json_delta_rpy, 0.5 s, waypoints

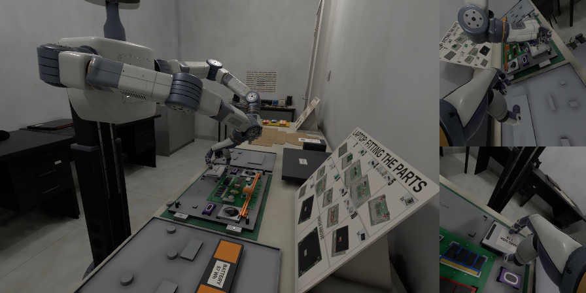R 409 123 24, -7 -6 -100, -100 -2 7, 53, tips 14 11 125, 23 73 125, 7 86 126, -10 43 56, -22 42 50. L 495 323 91, 0 0 -100, -27 96 0, 34, tips 15 -13 109, 15 -80 110, 6 -44 75, -10 -40 66, -21 -39 60. Base. Camera 693 -665 380, -32 90 -30, 94 34 3

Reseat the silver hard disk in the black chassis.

{"right": {"position": {"x": 0.0, "y": 0.0, "z": -4.0}, "grip": 0.33, "thumb": {"thumb_x": 0.3, "thumb_y": 14.0, "thumb_z": -1.1}, "middle": {"middle_x": -0.2, "middle_y": -14.9, "middle_z": -3.0}, "ring": {"ring_x": 0.6, "ring_y": -1.3, "ring_z": 0.3}, "little": {"little_x": 0.8, "little_y": -0.8, "little_z": 0.5}}, "left": {"position": {"x": -0.8, "y": 0.4, "z": -0.6}, "thumb": {"thumb_x": -0.2, "thumb_y": 0.0, "thumb_z": -0.4}, "index": {"index_x": 0.0, "index_y": 0.4, "index_z": -0.6}, "middle": {"middle_x": 0.0, "middle_y": -0.1, "middle_z": 0.0}, "ring": {"ring_x": -0.1, "ring_y": 0.1, "ring_z": 0.0}, "little": {"little_x": -0.2, "little_y": 0.2, "little_z": 0.6}}}
